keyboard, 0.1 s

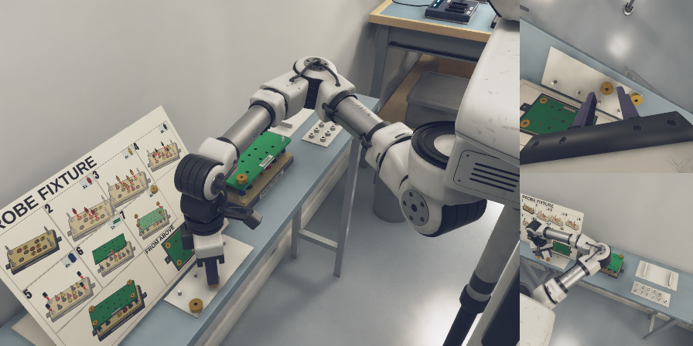R -101 667 560, 0 100 0, 20 0 -98, 38. Base. Camera 710, -1 61 79, 100 1 0

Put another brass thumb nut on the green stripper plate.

> d1 f2 s1
